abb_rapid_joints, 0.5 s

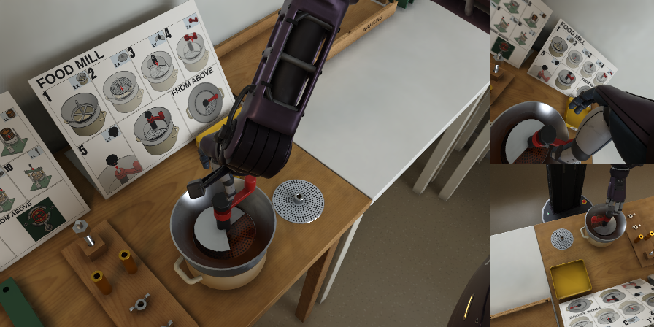R joints 101 12 -133 114 52 -73 139, 463 -39 275, 0 0 -100, 92 -39 0, 60, tips 13 3 104, 20 76 106, 5 76 105, -8 34 56, -18 33 50. Torso joints 916. Base. Camera 189 223 804, 39 -47 -79, -77 -64 0
MoveAbsJ [101.5,12.5,-133.1,114.3,51.8,-73.4,138.6], vmax, fine, tool0;
g_MoveTo 60.3;
Set_thumb [12.5,2.7,104.1];
Set_index [19.8,75.6,105.9];
Set_middle [5.2,75.8,105.3];
Set_ring [-8.4,33.9,56.1];
Set_little [-18.1,32.8,50.4];
Set_torso [916.4];
Set_base [0.0,0.0,0.0];

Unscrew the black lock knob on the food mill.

MoveAbsJ [97.6,9.0,-130.5,107.6,60.7,-80.5,147.9], vmax, fine, tool0;
g_MoveTo 48.5;
Set_thumb [12.6,11.8,104.1];
Set_index [19.8,71.9,105.7];
Set_middle [5.2,70.8,105.3];
Set_ring [-8.6,34.2,55.3];
Set_little [-18.1,32.8,49.4];
Set_torso [912.8];
Set_base [0.0,-0.2,0.0];
